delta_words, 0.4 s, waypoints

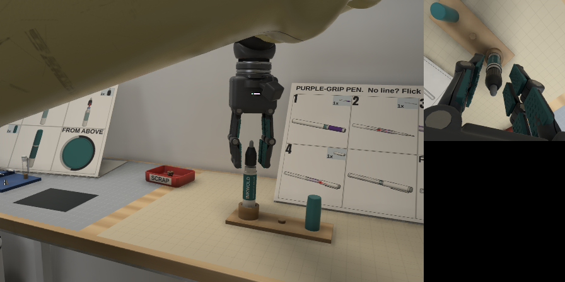R 75 140 620, 0 100 0, -100 0 -8, 40. Camera 269, 0 18 98, 100 -2 0

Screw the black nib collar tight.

R right 1 up 3 near 1 close 40
